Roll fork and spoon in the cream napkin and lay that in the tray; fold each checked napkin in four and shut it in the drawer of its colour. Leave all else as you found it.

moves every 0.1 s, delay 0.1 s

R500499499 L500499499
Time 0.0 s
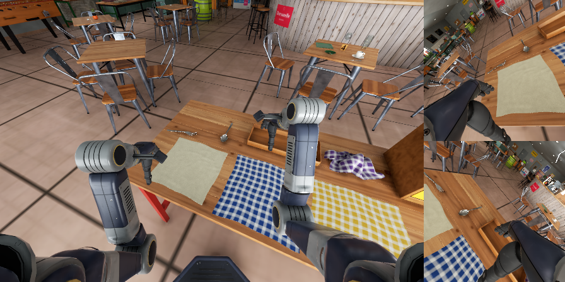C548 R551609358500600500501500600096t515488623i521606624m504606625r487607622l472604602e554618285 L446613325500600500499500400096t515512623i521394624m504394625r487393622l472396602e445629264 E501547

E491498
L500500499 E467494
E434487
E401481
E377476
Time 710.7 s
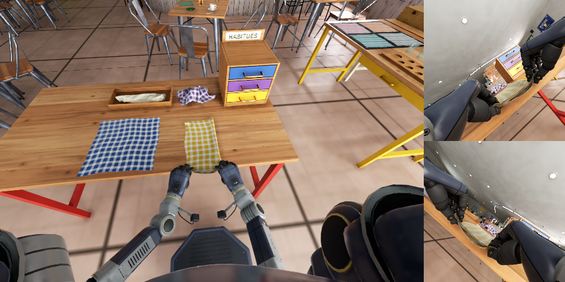C555 R504659329466564569471423557000t515540625i521551626m501550626r487547622l472549609e538618210 L472660325518564574485577437000t515457625i520444627m504448626r487453622l472451610e415619212 E494554

R500490501 L499489500
R500487501t504535483 L499486500
R500483502 L500484502
R500481504499500500500 L500482505
R500479508 L499479508499500500500
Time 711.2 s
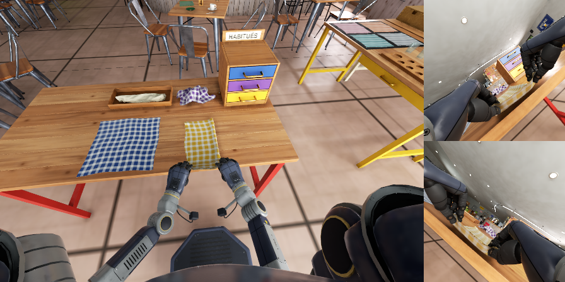C555 R504652330466565568471424558000t515541625i522551626m502548625r487547622l472549609e542618208 L472652326518565574485576437000t515457625i520444627m504448626r487453622l472451610e417619209 E494554

R500477511498500499500 L499476510498500501500e514503494
R500476512497500499500e526507511 L499476512497500501500e523505493
R499476513498500499500e529508516 L499478512497500500500
R499482512498500499500e525508517 L500483510498500500500
R499485510e515506515 L500486509
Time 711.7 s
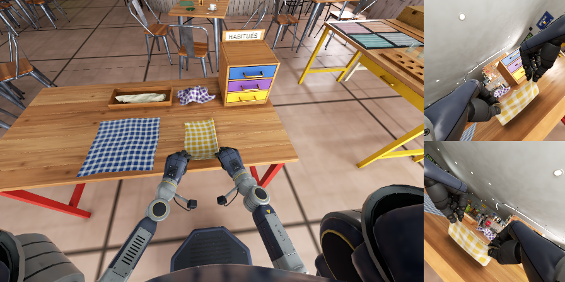C555 R503641336467568565469427561000t515541625i522551626m502548625r487547622l472549609e555622215 L471641332518568571484573433000t515457625i520444627m504448626r487453622l472451610e431621205 E494554

R499487509e498504508 L499488509499500501500
R498488510499501500500e482504506 L499488510
R498487514497500499500 L498485516498500500500
R498485520497500498500 L496484521497500500500
R498485526497500498500 L495484527496499501500
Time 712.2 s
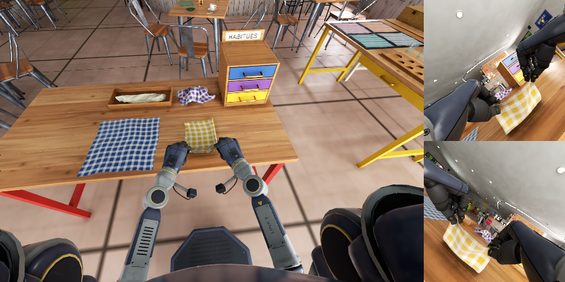C555 R502634344468571563468429563000t515541625i522551626m502548625r487547622l472549609e547625222 L471634339517571569483571431000t515457625i520444627m504448626r487453622l472451610e452624210 E494554

R496485530496500498500 L496484530496500501500
R496486532496500498500 L495486532496500501500
R497488533496500498500 L496488533496500501500
R497491532496500498500 L496491532496499501500
R497494531496501499500 L497494531496500501500
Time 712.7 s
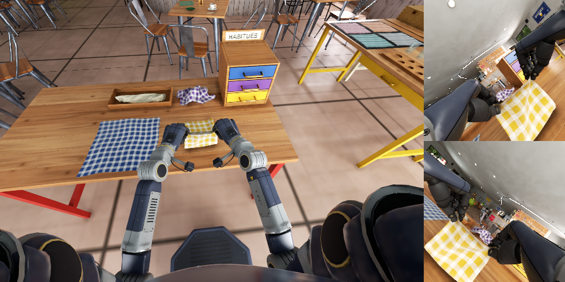C555 R501628361471577557465436569000t515541625i522551626m502548625r487547622l472549609e550630245 L468628356515577562482564426000t515457625i520444627m504449626r487453622l472451610e443630233 E494554

R496498530497500499500e507499540 L497499530496500500500
R496502530497500499500e499497536 L497502529497500500500
R496506531497500499500e496496533 L497506530497499501500
R498510531497500498500e494495531 L497509530497500501500
R497512530497500498500e491494528 L497512529497500501500
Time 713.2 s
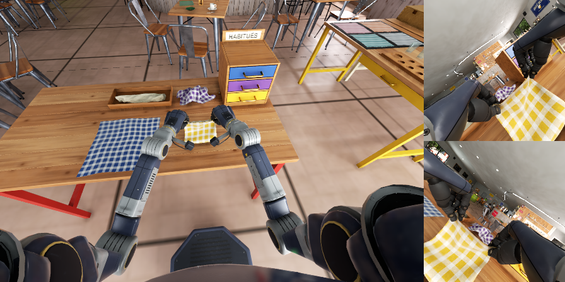C555 R499630378474581552464442573000t515541625i522552626m502548625r487547622l472549609e551628265 L467631373514581557481558421000t515457625i520444627m504449626r487453622l472451610e430627253 E494554

R497513528498500499500e489493525 L497513527497500501500
R498513524498500499500e489493521 L498513523497500500500
R498513520498501499500e490494518 L498513519498500500500
R498513517498501499500e490495515 L498513516499500500500
R499514514e490495512 L499514514499500501500
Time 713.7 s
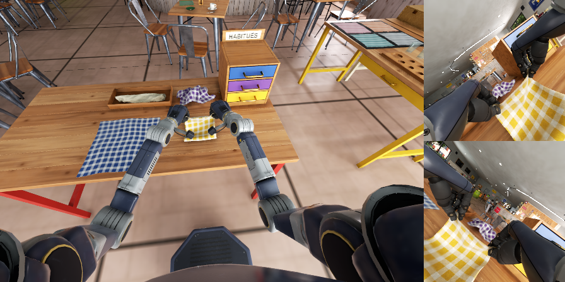C555 R497638391476584548463446576000t515541625i522552626m502548625r487547622l472549609e545625276 L465638386513584553480554418000t515457625i520444627m504449626r487453622l472451610e426622265 E494554

R499515512499500499500e492495511 L499515512498500501500
R499516512499500499500e495494512 L500515511
R500517511499500499500 L500516511499500500500
R500516510499500499500 L500515510499500500500
R499515509 L499514508499500500500
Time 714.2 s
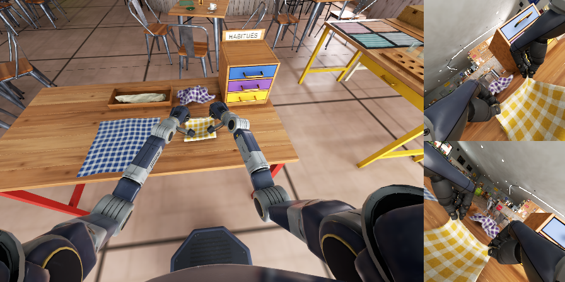C555 R496647398477586546462449577000t515541625i522552626m502548625r487547622l472549609e543622281 L465648392512586550480551417000t515457625i520444627m504449626r487453622l472451610e426619272 E494554

R499512507499500500500 L499512507499500501500
R500510505 L499509505
R500507504 L499506504
R500504501500500499500
hold
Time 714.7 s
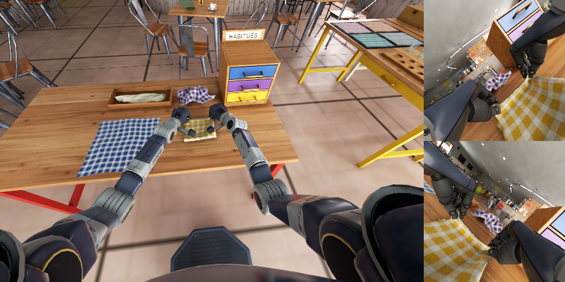C555 R496653401477587545461450577000t515541625i522552626m502548625r487547622l472549609e543620285 L464652395512586549479550416000t515457625i520444627m504449626r487453622l472451610e426617275 E494554

L500499499
L500500499499499500500
L500499499
L500499499500500500500
hold
